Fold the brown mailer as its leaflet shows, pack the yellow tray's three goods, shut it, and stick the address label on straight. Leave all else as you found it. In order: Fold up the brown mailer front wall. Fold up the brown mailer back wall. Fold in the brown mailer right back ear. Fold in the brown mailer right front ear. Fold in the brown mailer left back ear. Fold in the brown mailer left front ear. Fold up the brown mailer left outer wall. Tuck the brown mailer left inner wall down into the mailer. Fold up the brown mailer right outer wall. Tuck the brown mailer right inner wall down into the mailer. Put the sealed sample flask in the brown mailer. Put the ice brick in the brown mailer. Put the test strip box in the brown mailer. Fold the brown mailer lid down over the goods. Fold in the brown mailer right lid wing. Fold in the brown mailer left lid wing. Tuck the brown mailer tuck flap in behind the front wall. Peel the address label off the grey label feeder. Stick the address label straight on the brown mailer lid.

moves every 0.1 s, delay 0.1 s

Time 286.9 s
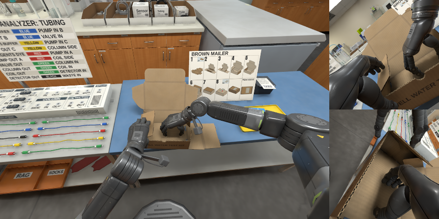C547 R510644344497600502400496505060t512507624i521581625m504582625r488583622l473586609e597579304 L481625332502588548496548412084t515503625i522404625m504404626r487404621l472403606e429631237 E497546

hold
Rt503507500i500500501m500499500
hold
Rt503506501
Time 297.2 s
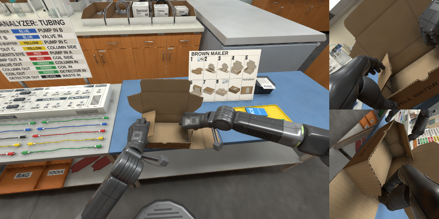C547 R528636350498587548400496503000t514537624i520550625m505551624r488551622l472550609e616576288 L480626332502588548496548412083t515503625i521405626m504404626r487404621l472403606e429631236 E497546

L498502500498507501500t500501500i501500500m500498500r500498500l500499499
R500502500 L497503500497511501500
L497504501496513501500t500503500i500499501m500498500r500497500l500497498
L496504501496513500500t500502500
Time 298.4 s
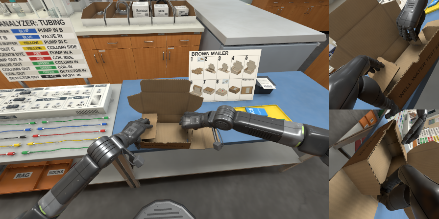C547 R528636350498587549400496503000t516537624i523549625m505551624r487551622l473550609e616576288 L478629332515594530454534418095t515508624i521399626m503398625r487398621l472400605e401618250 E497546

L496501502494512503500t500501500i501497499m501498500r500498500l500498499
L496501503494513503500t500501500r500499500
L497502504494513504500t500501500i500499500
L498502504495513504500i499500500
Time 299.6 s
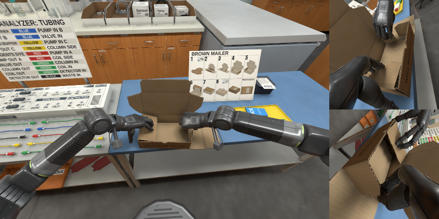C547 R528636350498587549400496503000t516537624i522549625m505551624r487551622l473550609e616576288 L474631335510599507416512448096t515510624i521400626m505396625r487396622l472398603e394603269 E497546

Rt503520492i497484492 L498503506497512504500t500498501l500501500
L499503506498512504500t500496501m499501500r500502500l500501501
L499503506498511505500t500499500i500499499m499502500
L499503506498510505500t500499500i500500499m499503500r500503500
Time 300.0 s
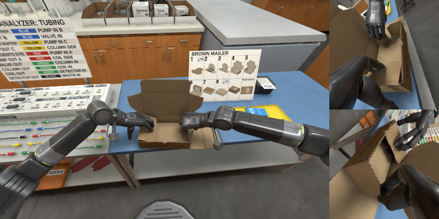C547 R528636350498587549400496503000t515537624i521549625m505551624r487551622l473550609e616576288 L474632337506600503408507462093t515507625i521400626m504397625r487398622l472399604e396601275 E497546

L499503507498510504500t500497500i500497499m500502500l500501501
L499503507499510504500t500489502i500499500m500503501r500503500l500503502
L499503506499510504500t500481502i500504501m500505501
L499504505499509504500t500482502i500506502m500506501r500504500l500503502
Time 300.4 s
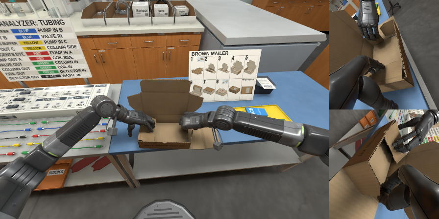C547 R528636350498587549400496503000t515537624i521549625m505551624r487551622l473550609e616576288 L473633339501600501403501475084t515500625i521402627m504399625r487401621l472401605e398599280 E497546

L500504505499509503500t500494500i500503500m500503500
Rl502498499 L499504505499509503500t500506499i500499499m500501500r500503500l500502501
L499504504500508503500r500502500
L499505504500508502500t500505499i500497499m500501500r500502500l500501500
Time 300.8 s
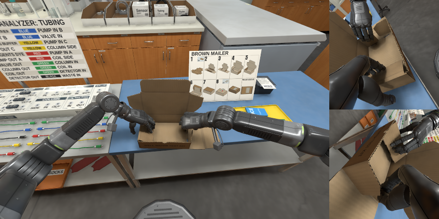C547 R528636350498587549400496503000t515537624i521549625m505551624r487551622l473549609e616576288 L473635341497600500401497487072t515492626i521407628m504403626r487404621l473404607e401598284 E497546

L499506503500507502500m500501500
L499506503500507502500
L500504502500505502500t500499500i500498499m500501500r500501500
Li500499499l500501501
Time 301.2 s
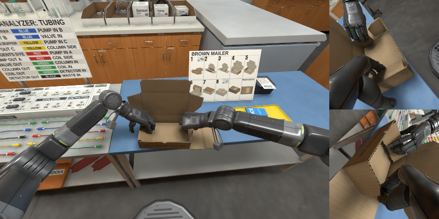C547 R528636350498587548400496503000t515537624i521549625m505551624r487551622l473549609e616576288 L472637342495600500400495497075t515495625i521407628m504404626r487406621l473405607e403597286 E497546

Li500499499r500501500
Lt500499500i500498499m500501500r500501500
Li500498498
hold
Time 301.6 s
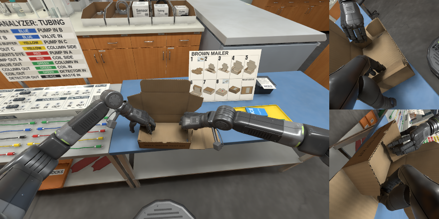C547 R528636350498587548400496503000t515537624i521549625m505551624r487551622l473549609e616576288 L472637342494600500400494498073t515494625i521408628m504405626r487407621l473406607e404597286 E497546

Lt500499500r500501500
Lt500498500i500502500m500502500r500502500l500501500
Li500503500r500502500l500502501
Lt500498500m500503500r500502500
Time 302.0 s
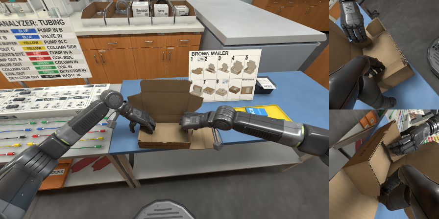C547 R528636350498587548400496503000t515537624i521549625m505551624r487551622l473549609e616576288 L472637342494600500400494498073t515493625i521405626m504405625r488408621l473407608e404597286 E497546

Lt500498500i500503500r500502500
Li500503500m500503500r500502500l500501501
Lt500498500m500503500r500503500
Li500503500m500504500l500501501
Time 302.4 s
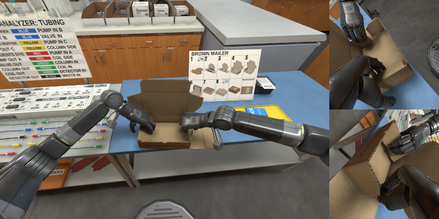C547 R528636350498587548400496503000t515537624i521549625m505551624r487551622l473549609e616576288 L472637342494600500400494498069t515491625i521407626m504406625r488410621l473409609e404597286 E497546

Rt503519493l502498499 Lt500498499i500503500r500503500l499501501
Li500503500r500502500l500502501
Lt500497499i500504500m500504500l500503500
Lt500507500i500503500r500499500l500498499
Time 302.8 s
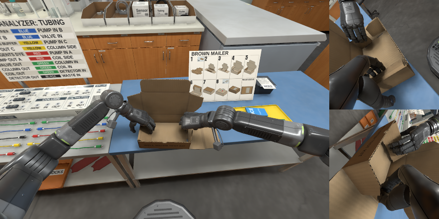C547 R528636350498587548400496503000t515537624i521549625m505551624r487551622l473549609e616576288 L472637342494600500400494498065t515488624i521409625m504408625r487411621l473411609e404597286 E497546

L500500500t500499500i500501500m500501500r500501500l500501500
L501502500500501499500t500494500i500503501m500501500l499498499
L503503500500501498500
L505504500500501497500t500493500i500503500m500502500r500501500l499497499
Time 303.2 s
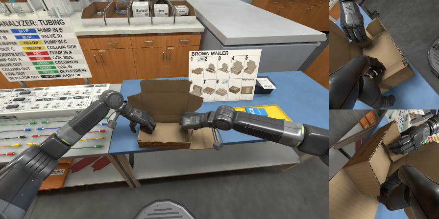C547 R528636350498587548400496503000t515537624i521549625m505551624r487551622l473549609e616576288 L473638342495600500400495499060t515485624i521411626m504409625r488412621l473415610e404598286 E497546

L504504500500501497500t500496500i500503500m500503500r500501500l499498499
L501503500500501497500t500496500i500504500m500503500r500501500l499499499
L499502500500501498500t500496500i500504500m500503500r500501500l499500499
L497503500500502498500t500497500i500504500m500503500r500501500l499500498
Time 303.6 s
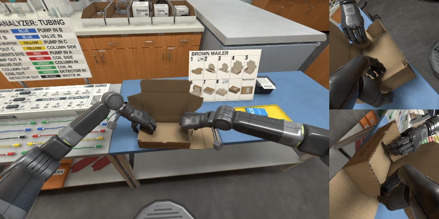C547 R528636350498587548400496503000t515537624i521549625m505551624r487551622l473549609e616576288 L474639342499600500400499500052t515480624i521413626m504412625r488413621l473418611e405599285 E497546

L497503500t500497499i500504499m500503499l499500498
L497502500500501499500t500497499i500505500m500504500r500501500l499501498
L497501500t500497499i500505500m500504500
L497501500i500505500r500501500l500501500
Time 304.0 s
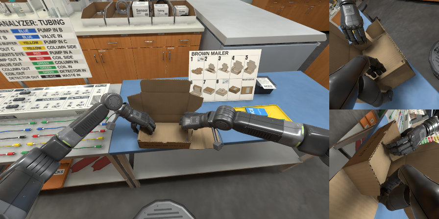C547 R528636350498587548400496503000t515537624i521549625m505551624r487551622l473549609e616576288 L473640342501600500400501502046t516476624i521416626m504415625r488414621l472418609e404599285 E497546

L497501500t500498500i500505500m500503500r500501500l500502500
Lt500498500m500503500
L497500499r500501500
Lt500498500i500504500m500503500r500501500l500501500
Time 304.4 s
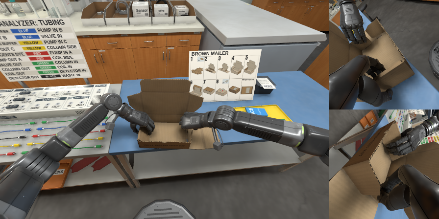C547 R528636350498587548400496503000t515537624i521549625m505551624r487551622l473549609e616576288 L473641343501600500400501502042t516474623i521418626m504417625r488415621l473420609e404599284 E497546

L497499499i500505500l500502500
L498499499t500498500m500503500r500501500
Ll500502500
Lt500498499i500504499m500503499
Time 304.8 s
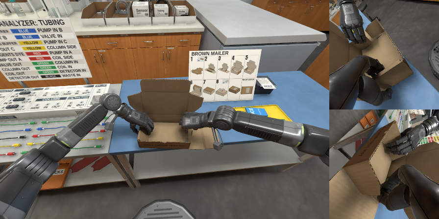C547 R528636350498587548400496503000t515537624i521549625m505551624r487551622l473549609e616576288 L472641342501600500400501502038t516473624i521420626m504419626r488416621l473422609e404599284 E497546

Li500505499m500503499r500501500l500502500
Lt500498500
hold
Lm500502500r500501500
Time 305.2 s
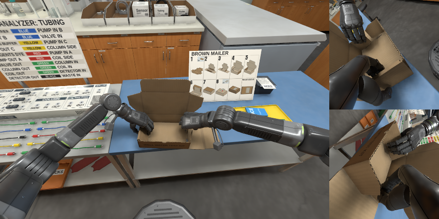C547 R528636350498587548400496503000t515537624i521549625m505551624r487551622l473549609e616576288 L472641342501600500400501502034t516470623i521422625m504421625r488417621l473424609e404599284 E497546

Li500504500l500501500
Ri498483492m499499499 Lt500499500m500503500
Li500504500r500501500l500501500
Lt500498500i500504500m500503500l500501500
Lt500497500i500505500m500503500l500502500
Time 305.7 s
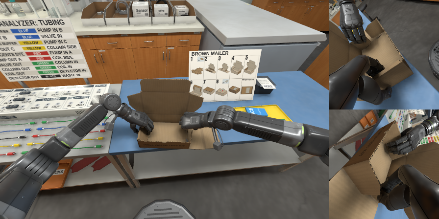C547 R528636350498587548400496503000t515537624i521549625m504551624r487551622l473549609e616576288 L472641342501600500400501502032t516469623i521423625m504422625r488418621l473425609e404599284 E497546

Rm501500500r501499500 Lt500496499i500506500m500503500r500501500
Lt500495498i500507499m500504499l500502500
Lt500494498i500507499m500505499r500501500l500502500
Lt500494498i500507498r500502500
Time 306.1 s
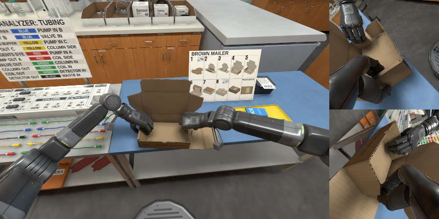C547 R528636350498587548400496503000t515537624i522549625m505552624r488551622l473549609e616576288 L472641342501600500400501502025t516465622i521426625m504425625r488419621l473427609e404599284 E497546

Lt500494499i500507499
Lt500493498i500508499m500504499r500502500
Lt501492498r500502500
Lt501490497i500509498m500505499r500502500l500501500
Lt501489496i500510498r500502500
Lt501488496i500511498m500506499r500502500
Lt501487495i500511498r500502500
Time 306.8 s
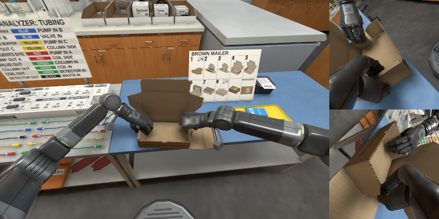C547 R528636350498587548400496503000t515537624i522549625m505552624r488551622l473549609e616576288 L472641342501600500400501502022t516464622i521427625m504426625r488422621l473429609e404599284 E497546

Lt501486495i500512498m500506499r500503500l500501500
Lt502485494
Lt502483494i500513497m500507498r500503500
hold
Lt502481493i499514497r500503500l500501500
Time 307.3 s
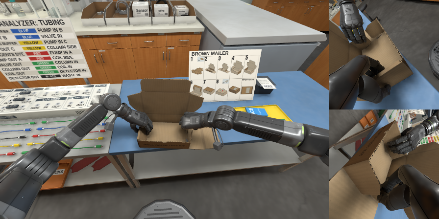C547 R528636350498587548400496503000t515537624i522549625m505552624r488551622l473549609e616576288 L472641342501600500400501502021t516464622i521428625m504427625r488426621l473430609e404599284 E497546

Lt502480492i499515496m500508498r500503500
L499499498
Lt502480491r500503499
hold
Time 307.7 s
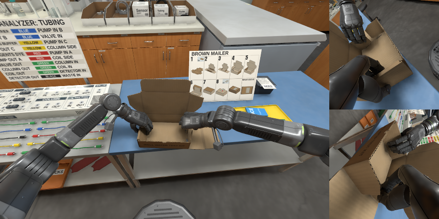C547 R528636350498587548400496503000t515537624i522549625m505552624r488551622l473549609e616576288 L472641342501600500400501502020t516463622i520428625m504427625r488428622l473430609e403599284 E497546

hold
L500499499
hold
hold
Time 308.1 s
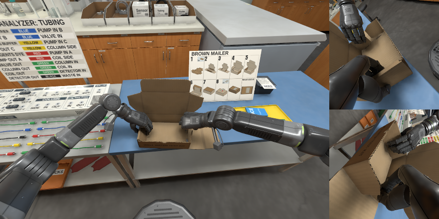C547 R528636350498587548400496503000t515537624i522549625m505552624r488551622l473549609e616576288 L472641342501600500400501502020t516463622i520428625m504428625r488428621l473430609e403599284 E497546

hold
hold
hold
hold
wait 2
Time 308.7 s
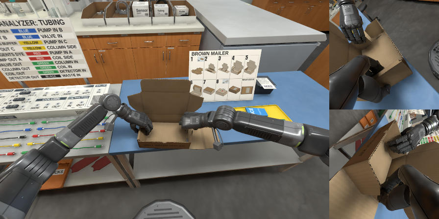C547 R528636350498587548400496503000t515537624i522549625m505552624r488551622l473549609e616576288 L472641342501600500400501502020t516463622i520428625m504428625r488428621l473430609e403599284 E497546

L499499500500500499500t503478490i500516496m501509498
L499499500500500497500t503476489i500517496r500503500
L499499499500499496500t503475488i500518495m501509497l499501500
L499499499500499496500
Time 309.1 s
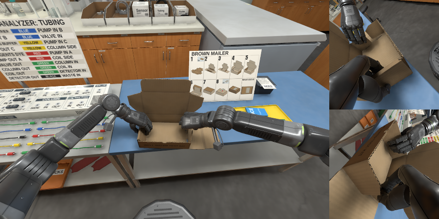C547 R528636350498587548400496503000t515537624i522549625m505552624r488551622l473549609e616576288 L472641342504600500400504502016t516461622i521431625m504430625r488430621l473430609e403600283 E497546

L500498500500500497500m500508498r500503500l500502500
Rt503518493m500497498l502498499 L501498500500500497500
L501498500500500496500t502479490i499515496m500507498r500504499
R500502499500500500500 L501499499500500496500
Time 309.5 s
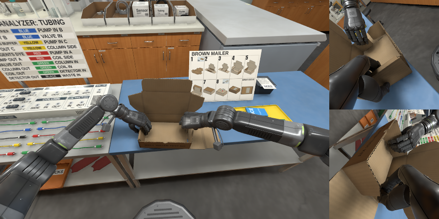C547 R528636350498587548400496503000t515537624i522549625m505551623r488551622l474548608e616576288 L472640342508600500400508502010t517458621i521433624m504432624r488432621l473432609e402600282 E497546

Rt503519493m500499500r500496498 L500499500500500496500
L500499500500500497500t502479491i500514496m500507498r500503500l500502500
Rl498503501 Li500513496
L501499500500500499500m500506499r500502500l500502500
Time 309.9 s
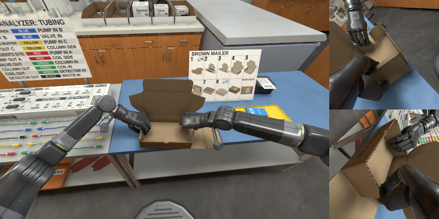C547 R528636350498587549400496503000t515536624i521549625m505550623r488549621l474548608e616576288 L472640342512599500401512502004t517454620i521436624m504435624r488434621l473433609e402601281 E497546

Lt502481491i499514496r500503499
Lm500507498
Lt502480490i499515495
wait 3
L501498500501500502500
L501499500501500503500
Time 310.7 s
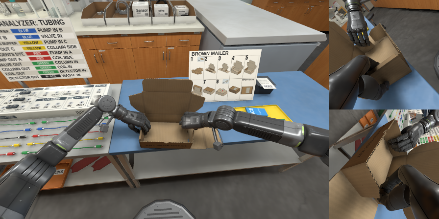C547 R528636350498587549400496503000t515536624i521549625m505550623r488549621l472550609e616576288 L472640342513599500401513502003t516455621i520437625m504436624r488435621l473434609e402601281 E497546

L501499500501500504500
L501499500500500504500
L501499500500499504500
L501499499500499504500
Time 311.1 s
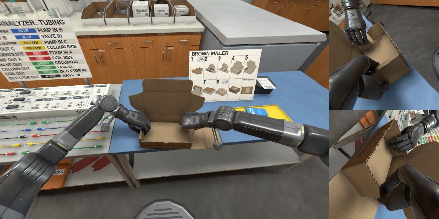C547 R528636350498587549400496503000t515536624i521549625m505550623r488549621l472550609e616576288 L472640342507600500400507502004t516455621i520437625m504436624r488435621l473434609e403600282 E497546

L501500499500500504500
Rt502519493i498482491 L501500499500500504500
L501500499500500504500
L501499499501500504500
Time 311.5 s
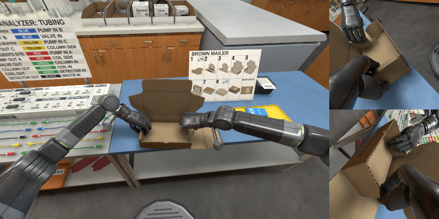C547 R528636350498587549400496503000t515536624i520549625m505550623r488549621l472550609e616576288 L472641342502600500400502502004t516455621i520437625m504436624r488435620l473435609e403600283 E497546

L501499500501500504500
Ri499483492 L501499500500500503500
hold
hold
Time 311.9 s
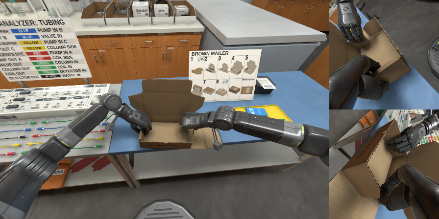C547 R528636350498587549400496503000t515536624i521549625m505550623r487549621l472550609e616576288 L472641342497600500400497502004t516456621i520437624m504436624r488436620l473435609e404599285 E497546

hold
Ri497482491
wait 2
L500500499
L500501499
hold
L500501500t501479489r500503499l500501500
hold
L500502500
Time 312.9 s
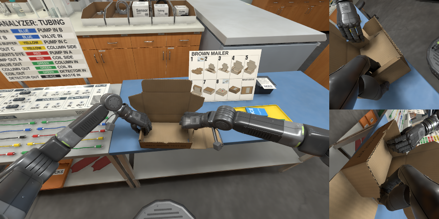C547 R528636350498587549400496503000t515536624i521549625m505550623r487549621l472550609e616576288 L472641342498600500400498502004t516456621i520437624m504437624r487436620l473435609e404599285 E497546

hold
L499503500
hold
L499504500
hold
L499505500
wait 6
Rt501510497i499491496r500499499
R500501499t499500500i500499500r500499500
R500500499t500499500i500501500m500501500r500501500l500501500
R500499499
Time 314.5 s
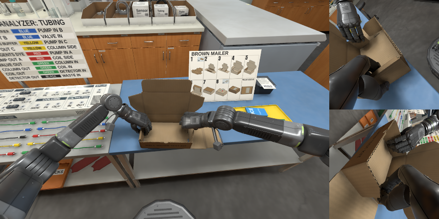C547 R528636350498587549400496503000t514535624i522550625m505550623r487549621l472550609e616576288 L472641342498600501400498502004t516456621i520437624m504437624r487436620l473435609e404599285 E497546

R499494497i500501500m500502500r500501500l500502500
R499487494t501503499i500501500m500500501r500499500l500499500
R499477491t501498499i500508500m500506500r500506500l499505500
R500472489498501501500t501501499i500510500m500503500l500505500 L499505499t501479490i500513496m500505499r501503499l500501500
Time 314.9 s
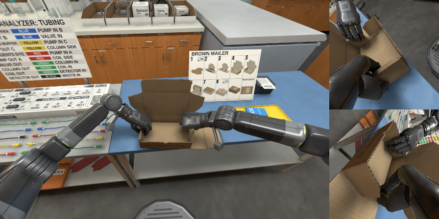C547 R528634348498587548400496503003t514533625i521548625m505552624r487550621l472551609e617574287 L472641342498600500400498502004t516456621i520437624m504437624r487436620l473435609e404599284 E497546

R500475491494502503500t501495499i500518498m500509500r500509500l500510500
R500482495490504506500t500498500i500509500m500504501r500507500
R501486498487505508500t500493501i500509501m500509502r500509500l500510500
R502488498487506508500m499507501r500508500l500509500e503491499
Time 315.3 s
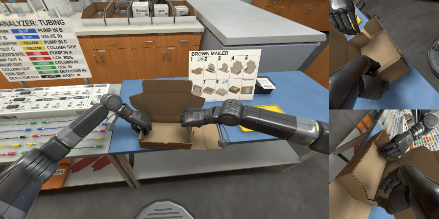C547 R528626345496590542400492506017t515530624i521563624m505559624r487559621l472560609e619571286 L472641342498600501400498502004t516456622i520437624m504436624r488436620l473436609e404599285 E497546

R502489498487505508500t500490501i500508501m499511501r500510500l500510500
R502491498487505508500t500497500i500502500m500503500r500504500l500504500
R501491498487505508500t500494500i500505500m500506500r500506500l500506500
R501492498487506508500t500499500i500501500m500501500r500502500l500502500
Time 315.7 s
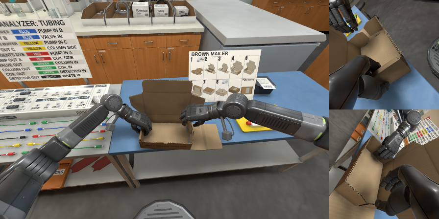C547 R529622344488596526403483515032t515522625i521569626m504569625r487569621l472571609e620569286 L472642342498600501400498502004t516456622i520437624m504436624r488436620l473436609e404599285 E497546

R499492497487506508500t500493500i500507500m500507500r500507500l501507500
R498494497486505508500t500498500i500502500m500502500r500502500l501502500
R495494497487505508500t500493500i500507500m500507500r500507500l500507500
R493495497487505508500t500498500i500502500m500502500r500502500l500502500
